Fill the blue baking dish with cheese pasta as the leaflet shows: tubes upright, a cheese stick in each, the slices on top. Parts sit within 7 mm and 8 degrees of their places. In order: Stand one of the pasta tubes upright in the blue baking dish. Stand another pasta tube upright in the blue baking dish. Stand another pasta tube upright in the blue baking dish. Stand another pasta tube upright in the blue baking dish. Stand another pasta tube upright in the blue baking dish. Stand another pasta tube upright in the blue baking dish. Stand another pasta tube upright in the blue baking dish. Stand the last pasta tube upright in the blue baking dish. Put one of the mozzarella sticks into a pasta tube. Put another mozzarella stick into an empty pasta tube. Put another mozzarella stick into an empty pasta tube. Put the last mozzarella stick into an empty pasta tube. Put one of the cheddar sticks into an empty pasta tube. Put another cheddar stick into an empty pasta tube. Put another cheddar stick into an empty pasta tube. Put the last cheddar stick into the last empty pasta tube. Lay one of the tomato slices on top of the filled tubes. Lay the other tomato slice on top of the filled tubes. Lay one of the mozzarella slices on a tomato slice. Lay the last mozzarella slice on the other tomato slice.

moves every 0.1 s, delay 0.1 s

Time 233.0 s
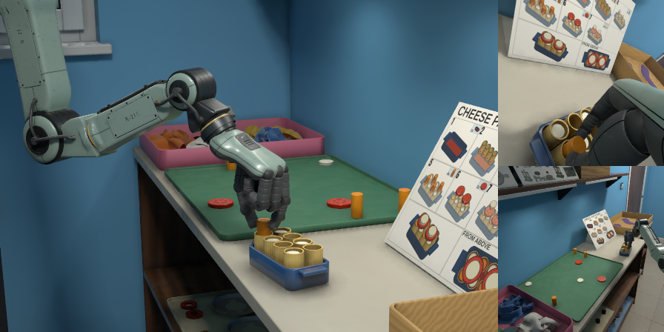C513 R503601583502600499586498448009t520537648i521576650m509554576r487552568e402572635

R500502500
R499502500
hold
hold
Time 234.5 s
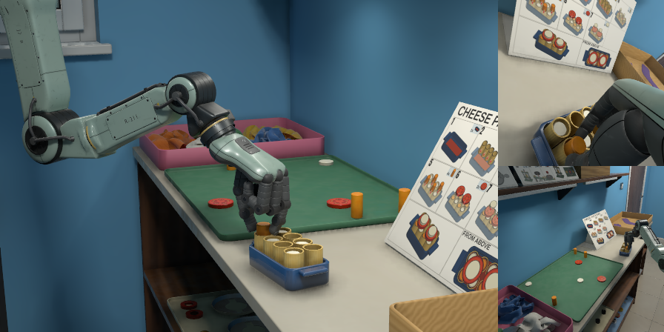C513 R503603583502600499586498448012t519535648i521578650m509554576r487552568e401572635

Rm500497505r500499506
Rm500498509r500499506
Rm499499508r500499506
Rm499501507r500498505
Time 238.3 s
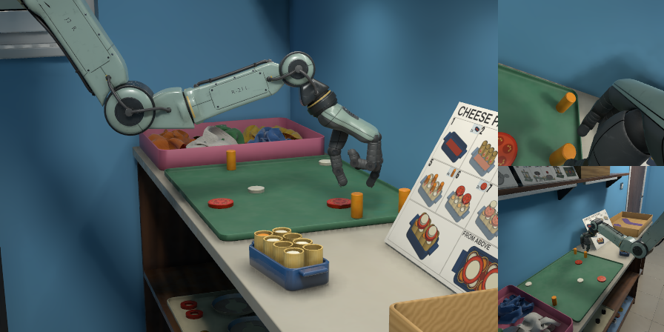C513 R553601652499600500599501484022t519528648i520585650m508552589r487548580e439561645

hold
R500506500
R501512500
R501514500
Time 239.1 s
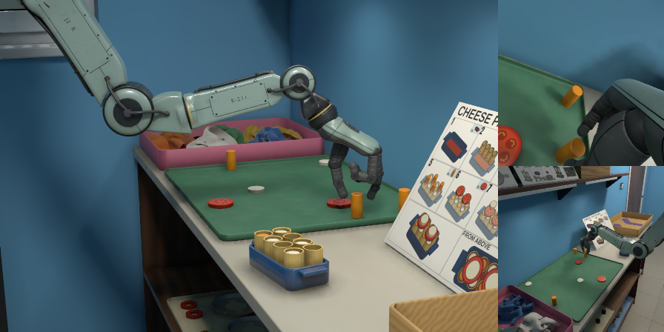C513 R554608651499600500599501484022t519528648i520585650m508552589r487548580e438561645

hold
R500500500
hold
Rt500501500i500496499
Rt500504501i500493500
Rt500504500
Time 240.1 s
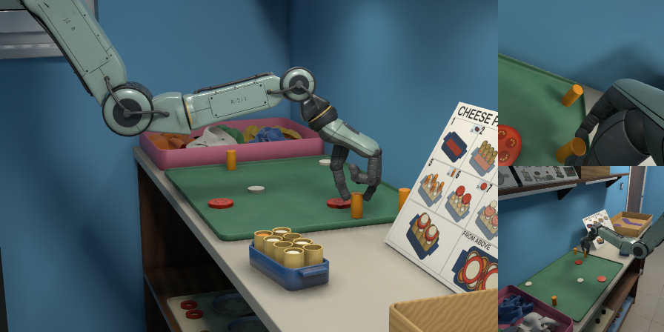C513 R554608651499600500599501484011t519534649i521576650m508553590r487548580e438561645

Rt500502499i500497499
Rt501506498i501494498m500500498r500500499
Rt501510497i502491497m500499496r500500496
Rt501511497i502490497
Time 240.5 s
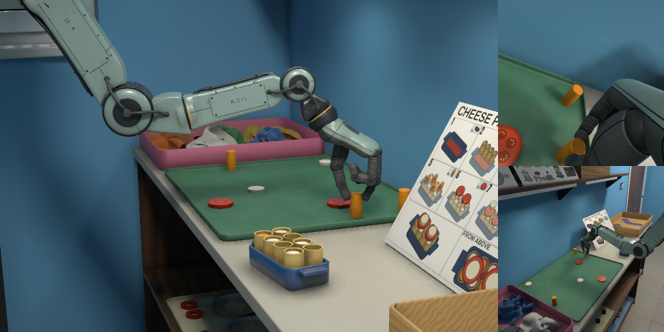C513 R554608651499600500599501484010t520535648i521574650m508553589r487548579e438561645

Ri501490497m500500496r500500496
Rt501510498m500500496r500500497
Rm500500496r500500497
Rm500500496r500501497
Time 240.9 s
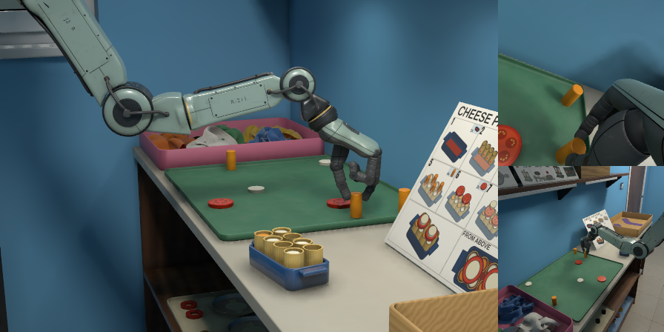C513 R554608651499600500599501484009t519535648i521574650m508552583r487548574e438561645

R500499500
R500494500m500500496r500501497
R500488500
R500481500m500500497r500501497
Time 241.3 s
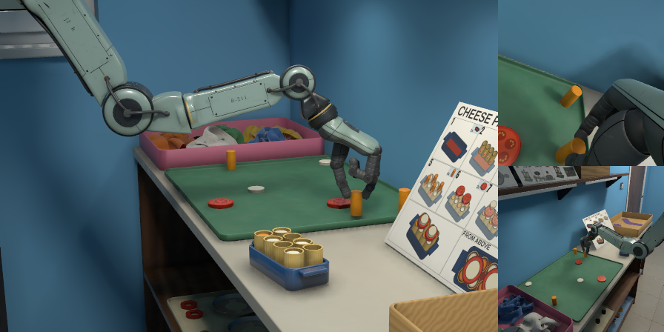C513 R554606651499600500599501484009t519535649i521574650m508552579r487549570e438561645

R500475500
R499470499m500501498r500501498
R497469496
R492474488500501500500
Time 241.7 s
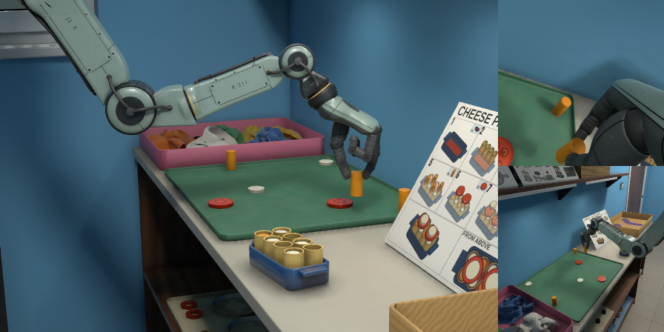C513 R553595651500600500599500484009t519535649i521574650m508553576r487551568e439560645

R488482478500503500500
R483491470500504501500
R479498464500504501500
R479501462500504500500
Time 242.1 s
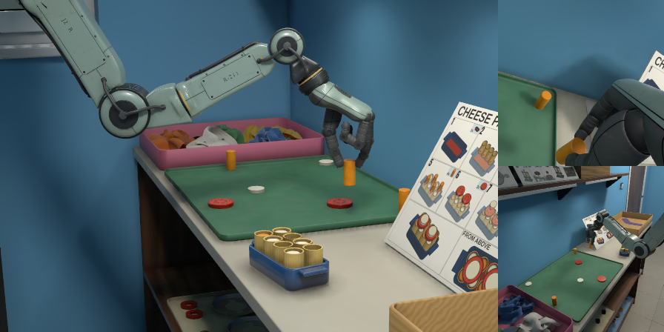C513 R547588640500600500598500480009t519535649i521574650m508553576r487551567e437562642

R479501462500504501500
R479500461500504501500
R479499461500504500500
R479500461500504500500
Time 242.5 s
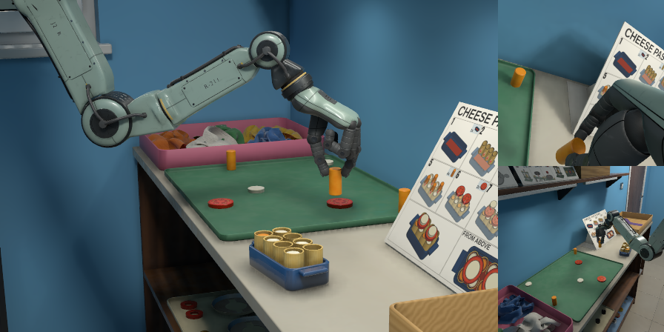C513 R538588622500600501596500474009t519535649i521574650m508553576r487551567e430565637

R479500461499504501500
R479500461499504501500
R480500462500504501500
R479500462500504501500
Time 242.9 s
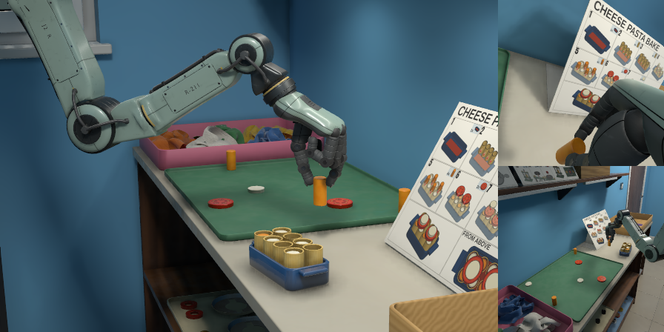C513 R529588604500600501595501468009t519535649i521574650m508553576r487551567e424567632

R479499462500504500500
R480499465500504500500
R482500469499504501500
R485501473499503501500
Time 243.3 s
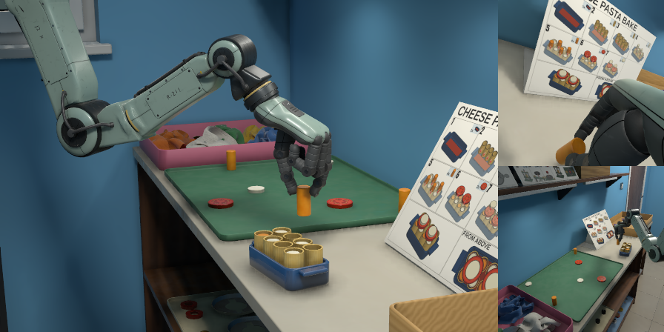C513 R521588588499600501593501462009t519535649i521574650m508553576r487551567e420567628

R488501476500502500500
R492504483500502500500
R496506490
R498508496
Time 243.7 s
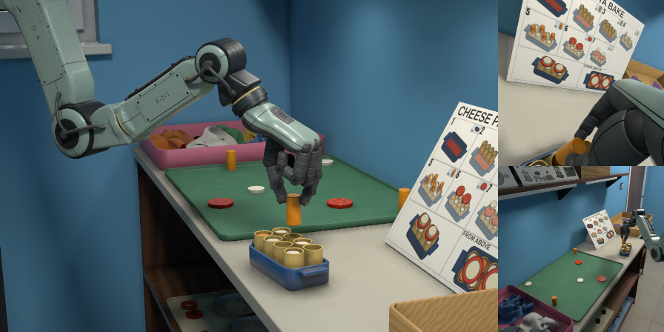C513 R516589579499600501591501459009t519535648i521574650m508553576r487551567e419568625

R499507499
R500504500
hold
hold
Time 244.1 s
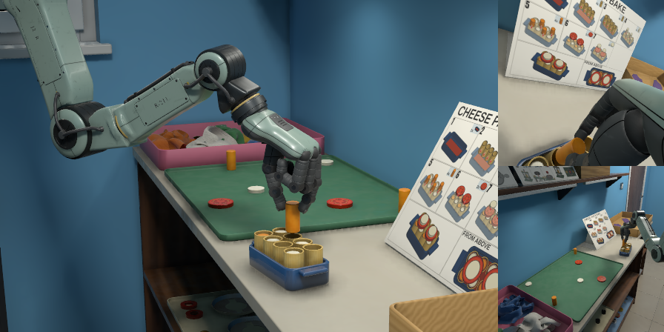C513 R516592578499600501591501459009t520535648i521574650m508553576r487551567e418568625

hold
R500501500
R500502501
R499502501499500500500
R499502501
R499502500
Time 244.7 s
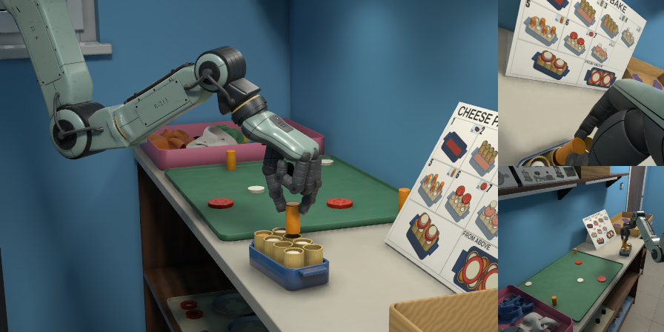C513 R516593578499600500591501459009t519535648i521574650m508553576r487551567e417568626

R500502500
R500502500
R500503500
R500503500
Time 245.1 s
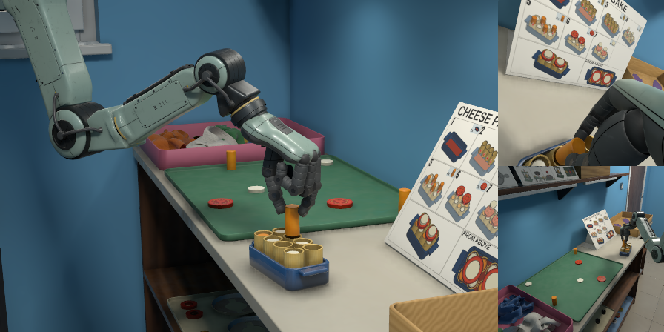C513 R516593578499600500591501459009t520535648i521574650m508553576r487551567e417568626

R500502501
R500502501
R499502500
R500503500
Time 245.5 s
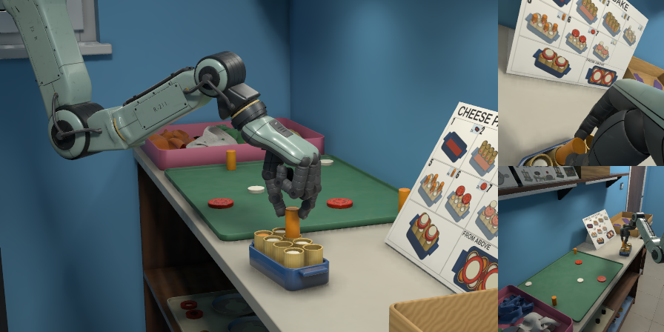C513 R516595578499600500591501459009t519535648i521574650m508553576r487551567e417568626

R500505500
R500505500
R501505500
R501505500
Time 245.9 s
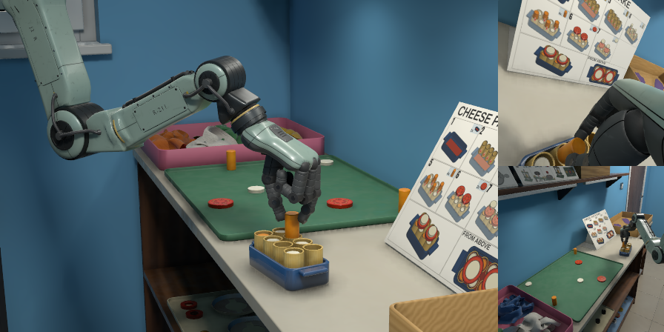C513 R516597578499600500591501459009t520535648i521574650m508553576r487551567e416569627

R500506500
R499505500
R500504500
R500504501
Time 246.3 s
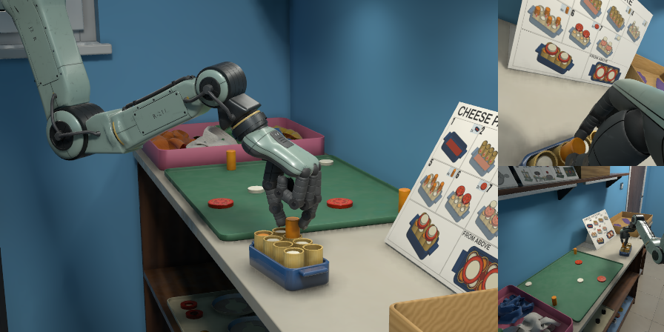C513 R516599578499600500591501459009t519535648i521574650m508553576r487551567e415569627

R500505501
R500505500
R500504500
R500503500
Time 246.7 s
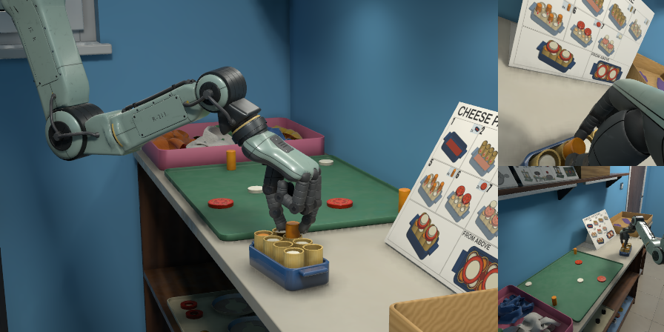C513 R516601578499600500591501459009t520535648i521574650m508553576r487551567e415569627

R500502500
R500502500
R500502500
hold
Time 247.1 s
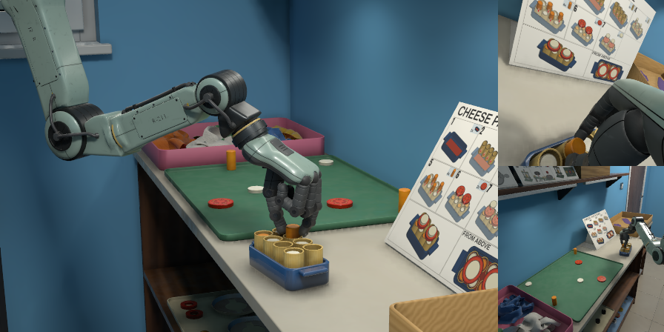C513 R516603578499600500591501459009t520535648i521574650m508553576r487551567e415569628

hold
hold
Rt500505499i501495499
Rt501500500i500499500
Rt500499500i500501500
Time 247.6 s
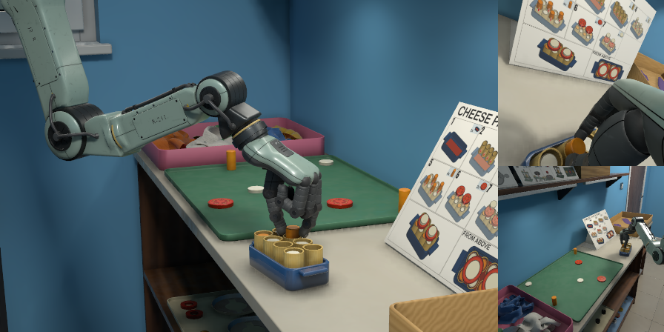C513 R516603578499600500591501459010t519535649i521574650m508553576r487551567e415569628

hold
Rt500499500i500501500
Ri500501500
Rt500495500i499505500m500500501r500500501
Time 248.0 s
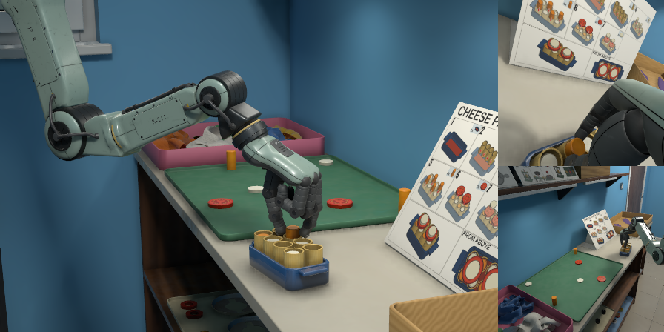C513 R516603578499600500591501459012t520533649i521576650m508553576r487551567e415569628

Rt500493500i499509500m500497504r500498506
Rt500495500m500499509r500499506
Rm500500506r500499507
Rm500501507r500499506
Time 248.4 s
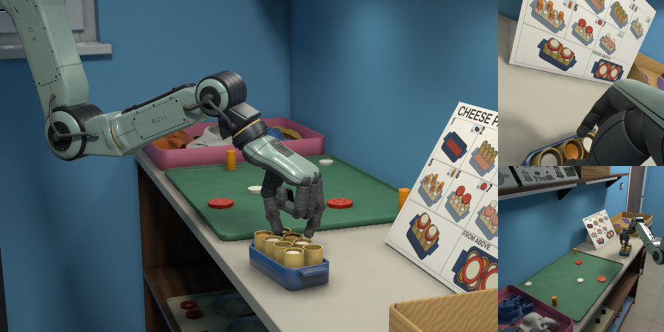C513 R516603578499600500591501459021t519527649i520584651m508551582r487549573e415569628

Rm500501506r500499505
Rr500500503
Rr500500502
hold
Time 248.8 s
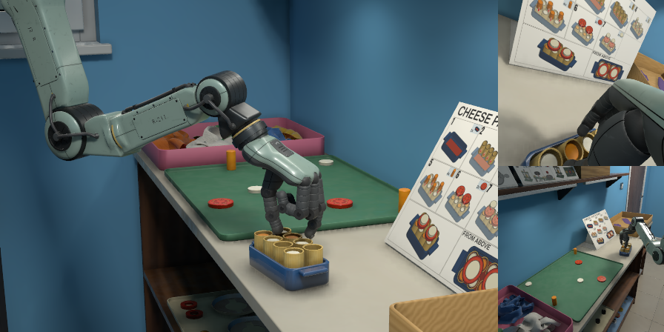C513 R516603578499600500591501459023t519527649i520585651m508553589r487548579e415569628

hold
R500494500m500500501
R500488501
R502486505
R506488511500499500500
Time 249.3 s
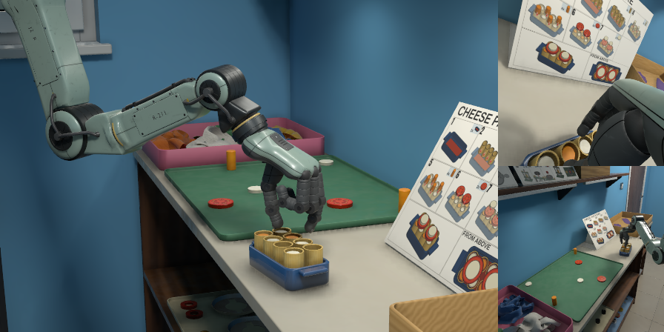C513 R516600579499600500591501459023t519527649i520585651m508553590r487548580e415569627

R512493520500497500500
R517499529500496500500
R520501535500496500500
R521500537500496500500
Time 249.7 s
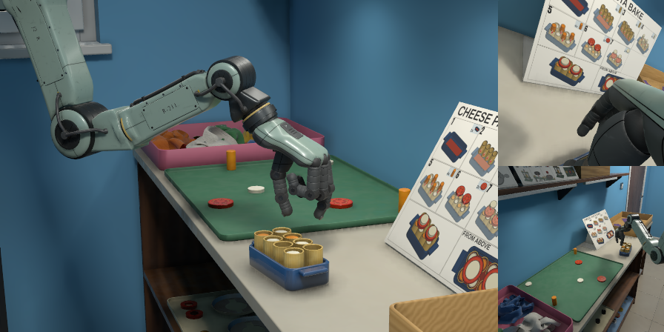C513 R522597589499600500593501463023t519527649i520585651m508553590r487548580e417568629

R520499538500496500500
R519499538500496500500
R519500538501496500500
R520500538501496499500
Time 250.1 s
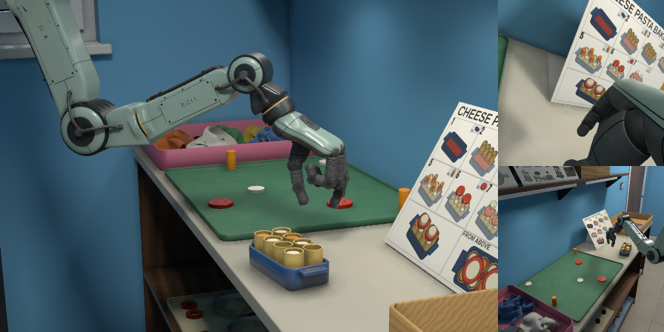C513 R530597606499600499595501469023t519527649i520585651m508553590r487548580e421568633

R521499538500496499500
R521499538500496500500
R522498538501496500500
R523498537501496499500
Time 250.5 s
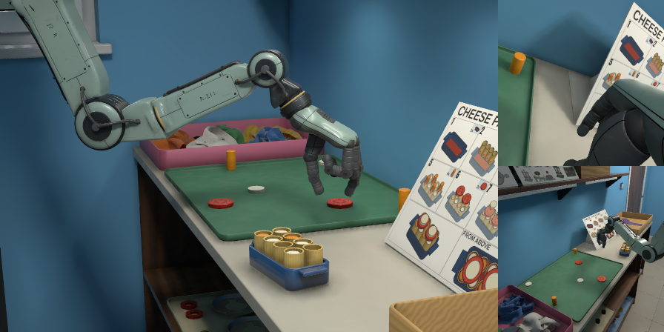C513 R540597624499600499597501475023t519527649i520585651m508553590r487548580e427566637

R526499535500496499500
R529500531500496500500
R533500526501495500500
R535501523501495499500
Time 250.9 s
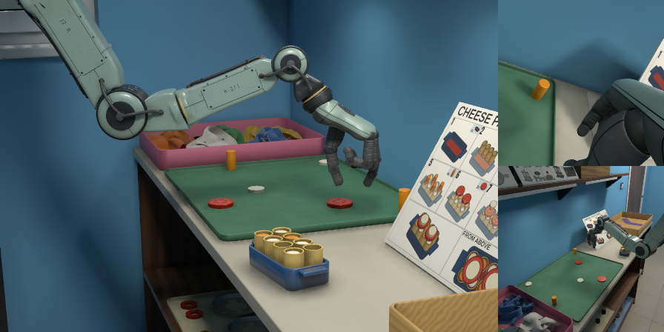C513 R552597639499600500598501481023t519527649i520585651m508553590r487548580e436562641

R536500522500496499500
R536499522500496499500
R533499521500496499500
R529500519500496499500
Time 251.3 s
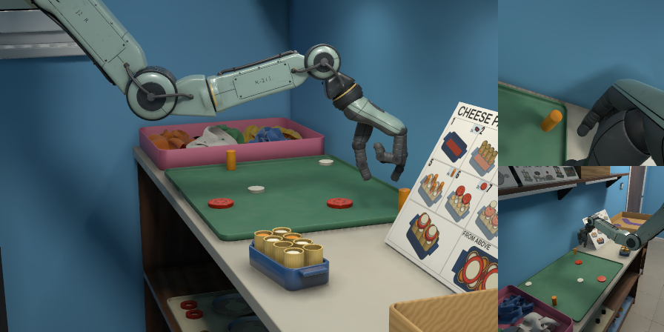C513 R567597650499600500599501488023t519527649i520585651m508553590r487548580e450553644

R526500516500497499500
R522500513500498499500
R515503508
R509507504500499499500
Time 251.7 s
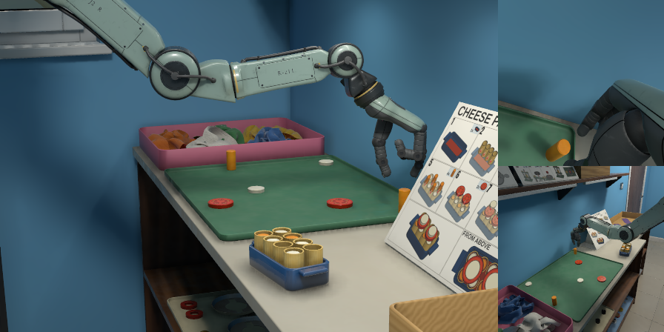C513 R578597657499600499600501492023t519527649i520585651m508553590r487548580e461544648

R504509502
R501507500
hold
hold
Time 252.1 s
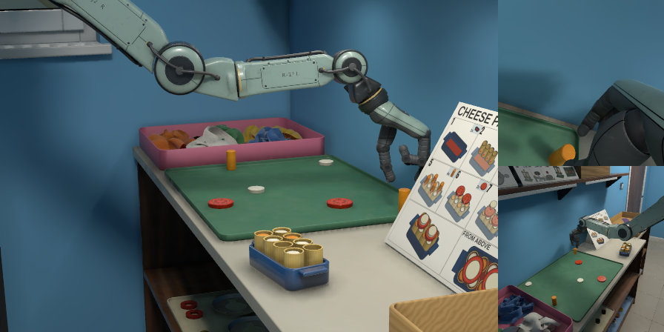C513 R580601658499600499600501493023t519527649i520585651m508553590r487548580e464541648

R500500500
hold
R500500500
hold
R500501500
R500504500
R500508500
